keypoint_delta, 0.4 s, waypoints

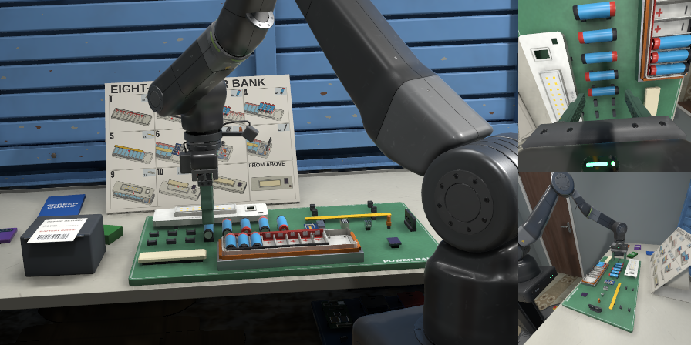R -111 410 1269, 0 100 0, 6 0 -100, 73. Camera 476, -1 26 97, 100 4 0

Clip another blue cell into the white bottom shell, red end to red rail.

R499525502499501502499501502
